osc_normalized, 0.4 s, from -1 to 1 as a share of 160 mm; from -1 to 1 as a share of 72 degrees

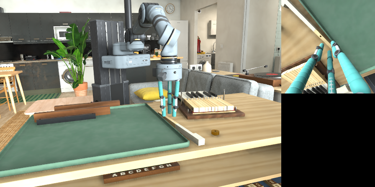R 639 -249 44, 0 0 -100, -43 -90 0, 31. Base. Camera 1149 -894 303, -71 68 -21, 70 72 -4

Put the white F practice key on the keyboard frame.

[0.000, 0.005, -0.060, -0.007, -0.006, 0.000, 0.51, 0.000, 0.000, 0.000]
